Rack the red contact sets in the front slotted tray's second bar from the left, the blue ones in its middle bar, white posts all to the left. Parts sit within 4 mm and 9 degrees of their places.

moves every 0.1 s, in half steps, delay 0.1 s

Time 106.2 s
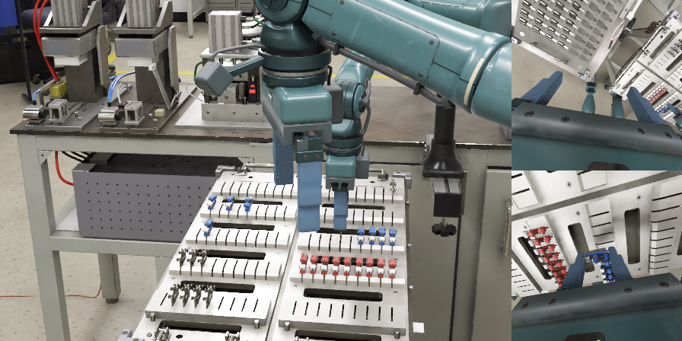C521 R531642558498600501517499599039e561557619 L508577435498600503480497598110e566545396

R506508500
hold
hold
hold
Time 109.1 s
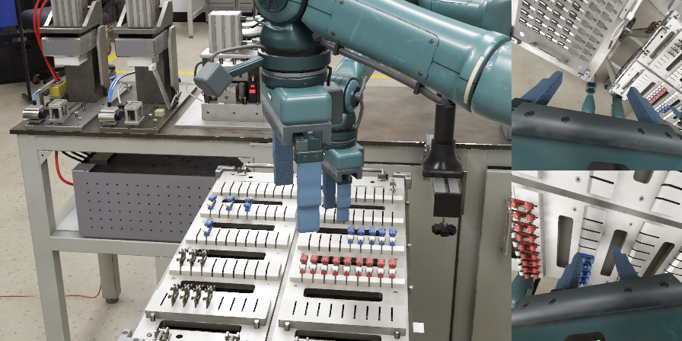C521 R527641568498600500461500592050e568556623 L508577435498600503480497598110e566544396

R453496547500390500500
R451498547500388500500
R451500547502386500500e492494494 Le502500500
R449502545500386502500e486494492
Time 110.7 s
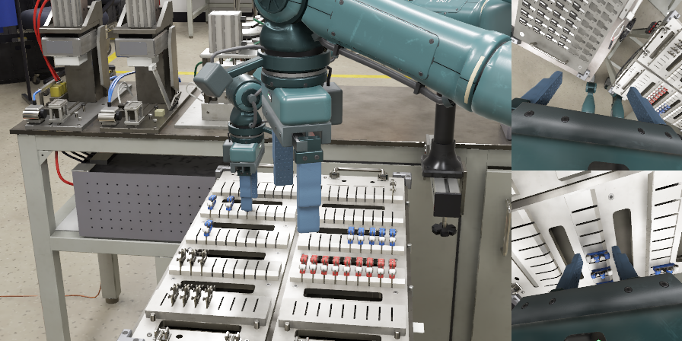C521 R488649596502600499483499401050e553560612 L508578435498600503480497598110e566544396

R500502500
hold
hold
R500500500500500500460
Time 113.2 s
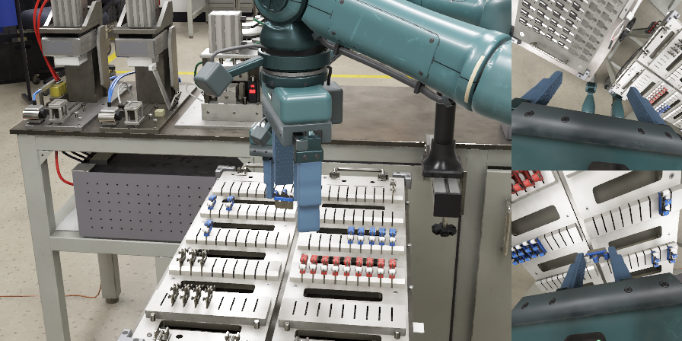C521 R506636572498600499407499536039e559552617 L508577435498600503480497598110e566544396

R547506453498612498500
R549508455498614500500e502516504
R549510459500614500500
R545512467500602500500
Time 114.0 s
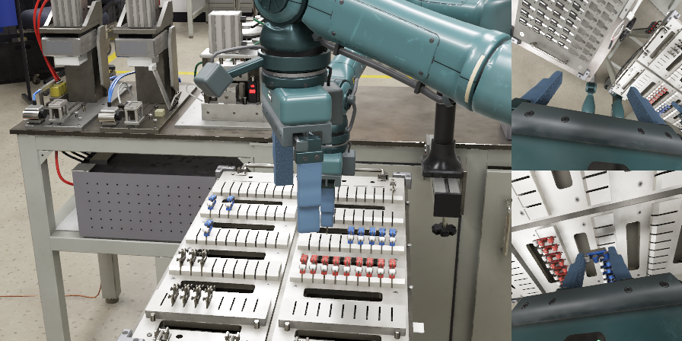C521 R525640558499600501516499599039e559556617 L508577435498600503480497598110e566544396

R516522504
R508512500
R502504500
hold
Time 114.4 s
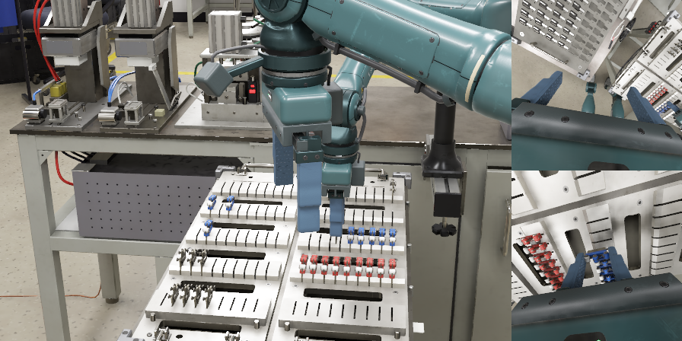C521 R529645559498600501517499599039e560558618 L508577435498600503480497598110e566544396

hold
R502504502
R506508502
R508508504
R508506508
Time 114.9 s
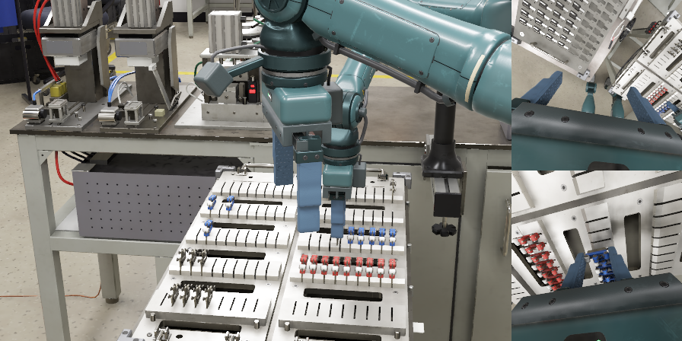C521 R529646559498600501517499599039e561558618 L508577435498600503480497598110e566544396

R508504510
R510506508
R506506506
hold
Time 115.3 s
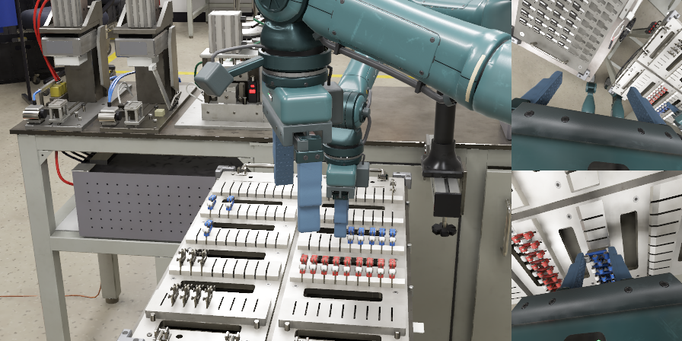C521 R531647561498600501517499599039e562558620 L508577435498600503480497598110e566544396

hold
hold
R498510500
R496518502
R496516502
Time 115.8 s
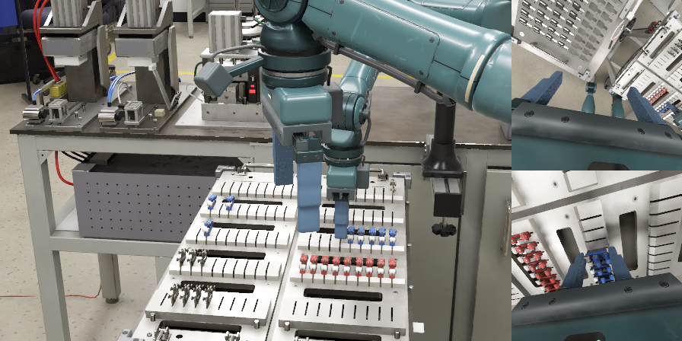C521 R531648561498600501517499599039e562559620 L508577435498600503480497598110e566544396

R496508500500500500514
R498502500500500500511
hold
hold
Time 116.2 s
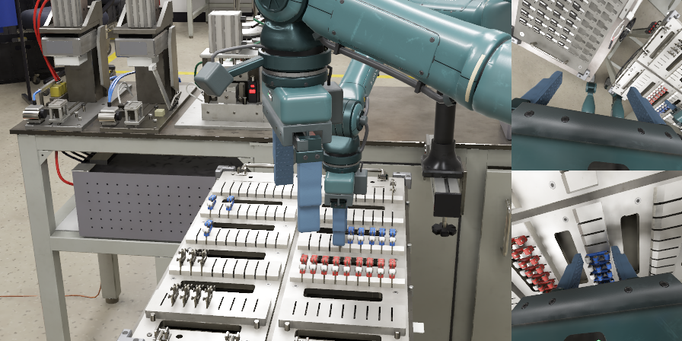C521 R530650562499600501517499599050e561560619 L508577435498600503480497598110e566544396

R500496500
R500476500e506488506
R496454504e514482512
R473456521e518486510
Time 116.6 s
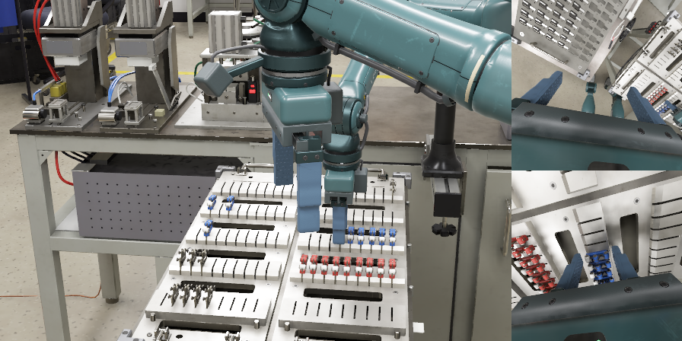C521 R530648562499600501517499599050e562559619 L508578435498600503480497598110e566544396

R449470541e514488508
R426484566e510492506
R410490582e502496502
R402496586e490498494
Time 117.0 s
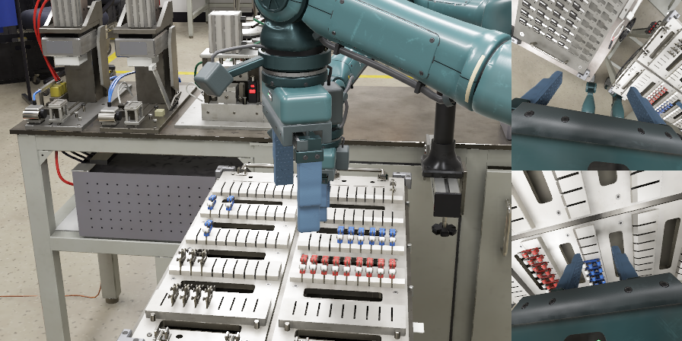C521 R520641570499600501517499599050e565556621 L508577435498600503480497598110e566544396

R400500584e472498481
R398506580
R396510574
R411516558
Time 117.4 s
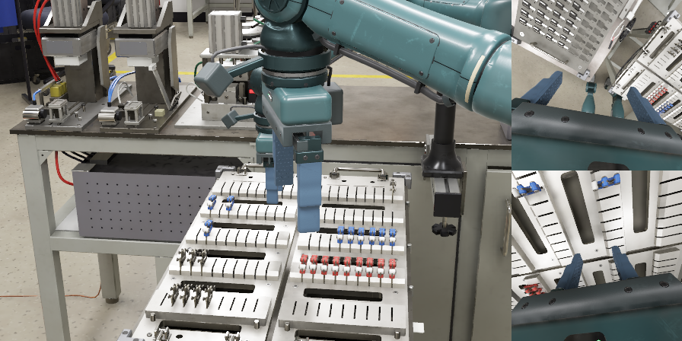C521 R499640588499600501517499599050e560556618 L508577435498600503480497598110e566544396

R427520540
R449528523
R466536509
R478532503
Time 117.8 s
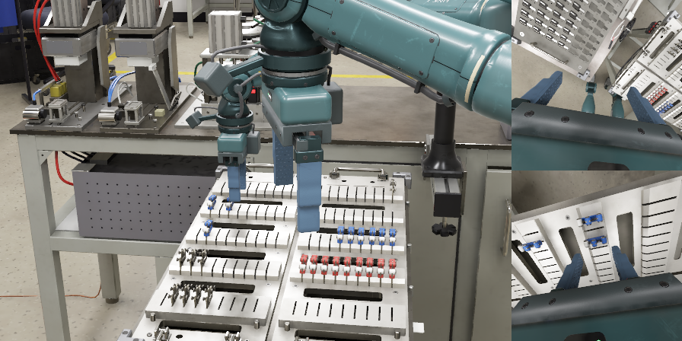C521 R483645598499600501517499599050e550560609 L508577435498600503480497598110e566544396

R488520502
R494508500500500502500
hold
hold
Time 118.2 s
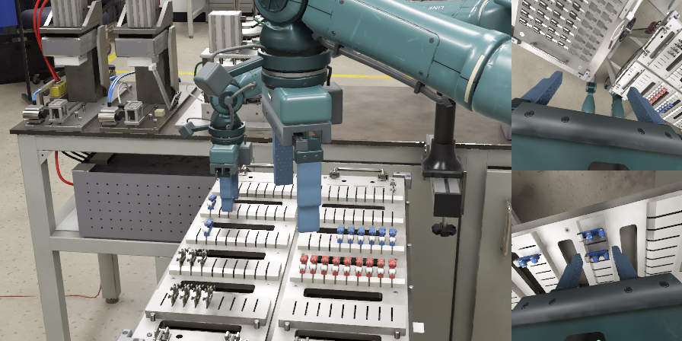C521 R480649598499600501517499599050e547563606 L508577435498600503480497598110e566544396

hold
R500500500500500500460
R500500500500500500460
R500500500500500500460
R500502500500500500460
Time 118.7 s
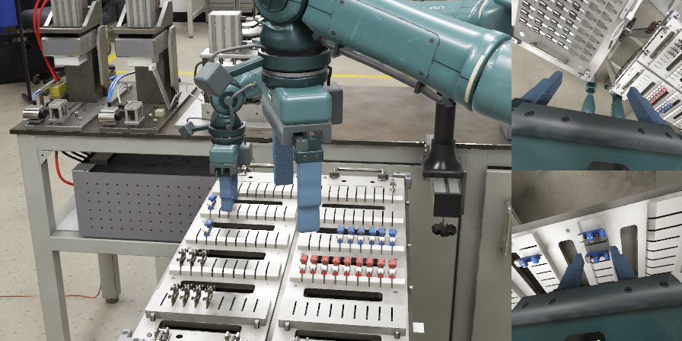C521 R480649598498600501517499599041e547563606 L508577435498600503480497598110e566544396

hold
hold
R500492500
R500474500
R500454502
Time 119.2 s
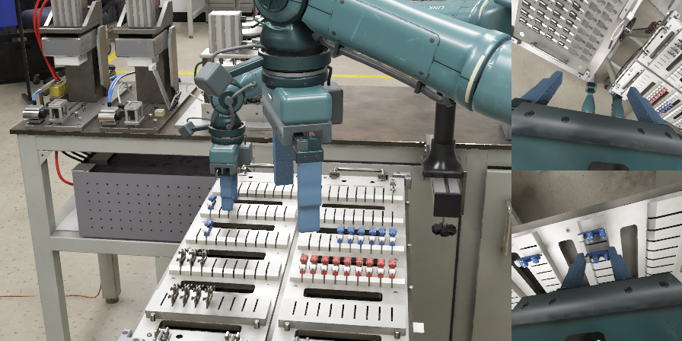C521 R480649598498600501517499599039e547563606 L508577435498600503480497598110e566544396

R502440500
R512446486
R529464463
R547482439
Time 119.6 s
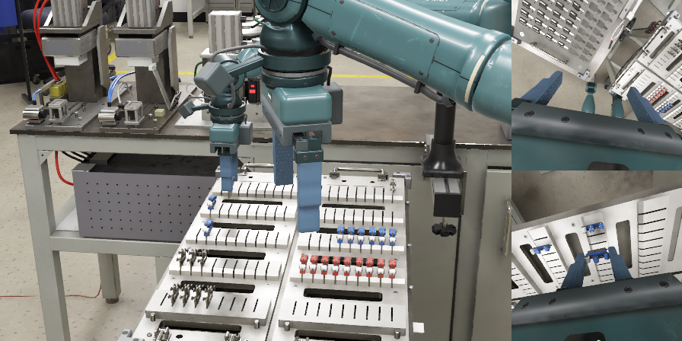C521 R481638597498600501517500599039e550558609 L508577435498600503480497598110e566544396

R564488415e524478521
R576494404
R584498404
R588504408
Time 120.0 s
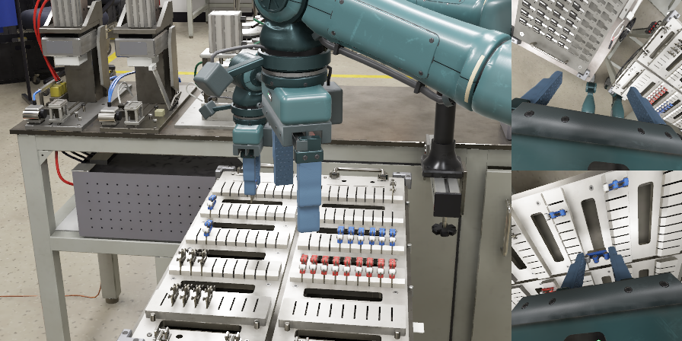C521 R494635581498600501517499599039e555554614 L508577435498600503480497598110e566544396

R588508410
R584514424
R575518448e502500502
R561526473e502502500
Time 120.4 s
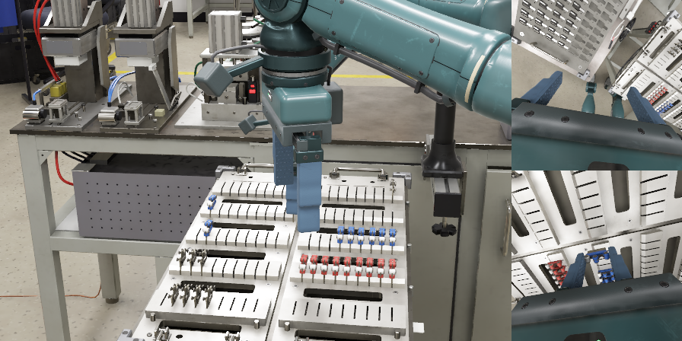C521 R512637562498600501517499599039e557554615 L508577435498600503480497598110e566544396

R546536493
R532534503
R520522504
R510512504
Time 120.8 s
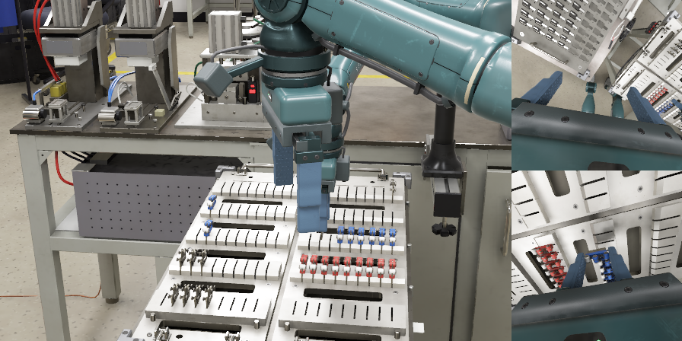C521 R523643559498600501517499599039e558555616 L508577435498600503480497598110e566544396

hold
hold
hold
R504506502
R506510504
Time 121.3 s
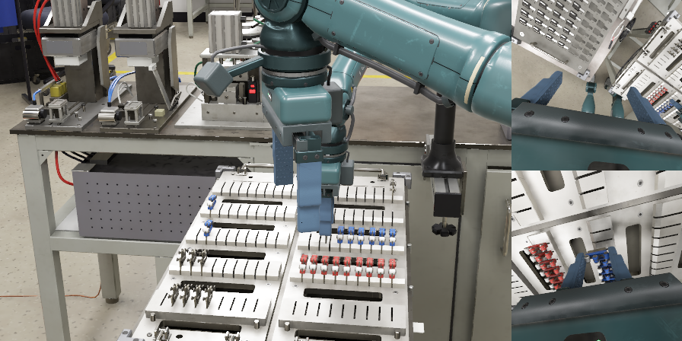C521 R524645560498600501517500599039e558556617 L508577435498600503480497598110e566544396

R508508506
R508504508
R508504510
R508504510
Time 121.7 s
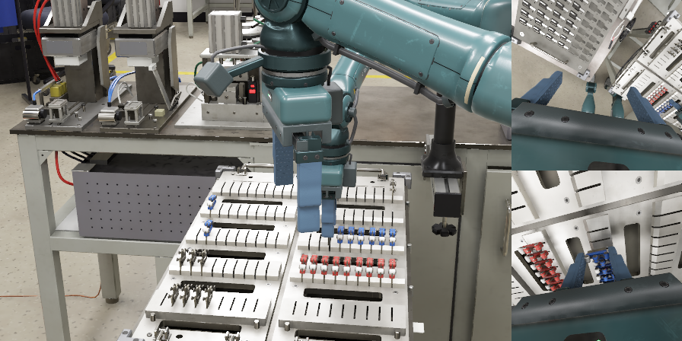C521 R525646561498600501517500599039e560557618 L508577435498600503480497598110e566544396

hold
hold
R502500500
hold
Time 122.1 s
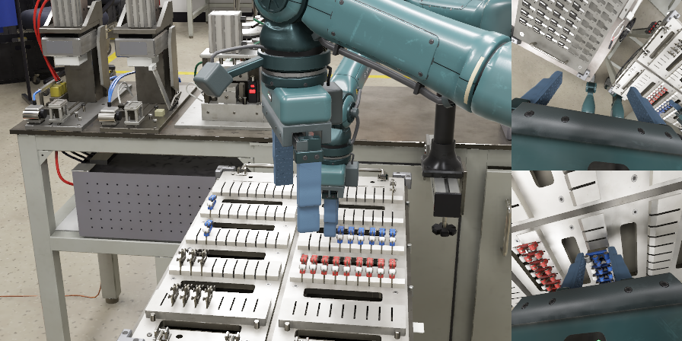C521 R526646562498600501517500599039e561557619 L508577435498600503480497598110e566544396

hold
hold
R498510502
R496520502
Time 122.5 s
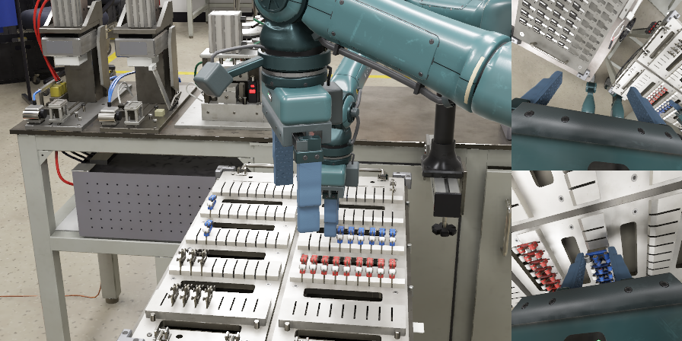C521 R526646562498600501517500599039e561557619 L508577435498600503480497598110e566544396

R494518500
R496508500500500500514
R498502500500500500511
hold
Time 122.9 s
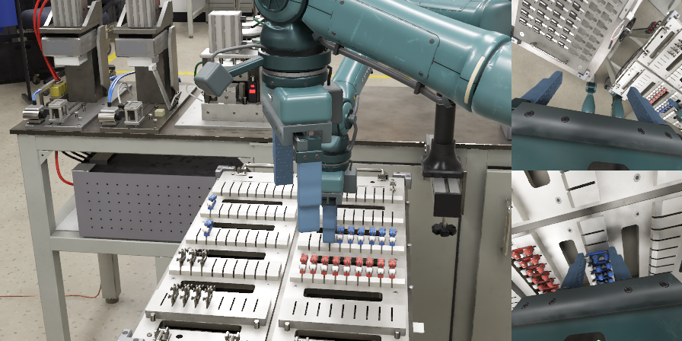C521 R526649562499600501517499599040e560558618 L508577435498600503480497598110e566544396

hold
R500494500
R498474500
R494454500
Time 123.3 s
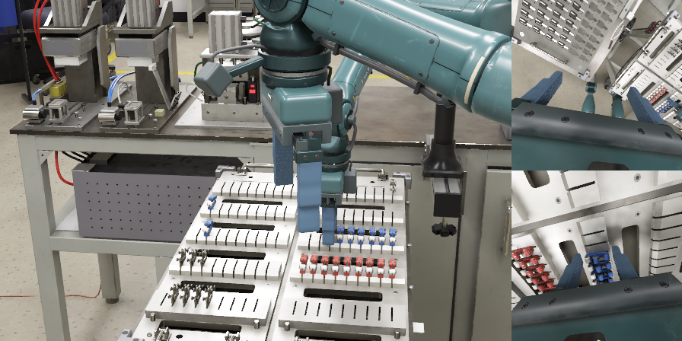C521 R526649562499600501517499599050e560558618 L508577435498600503480497598110e566544396

R472458503
R446472507
R418486512e469490475
R398490516e457492465
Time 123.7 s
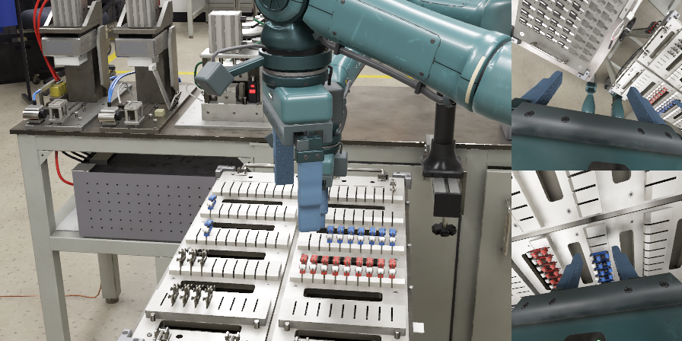C521 R520641563499600501517499599050e560556618 L508577435498600503480497598110e566544396

R388494517e453492457
R388500519
R386504517
R392508515
